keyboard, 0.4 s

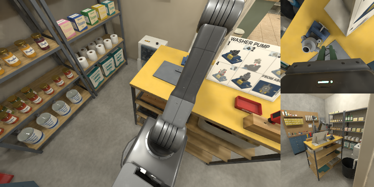R 466 457 684, 0 100 0, 37 0 -93, 14. Base. Head 29 54. Camera 1519, 0 81 58, 100 0 0

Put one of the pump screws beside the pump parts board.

> a12 f38 s75 q16 x3
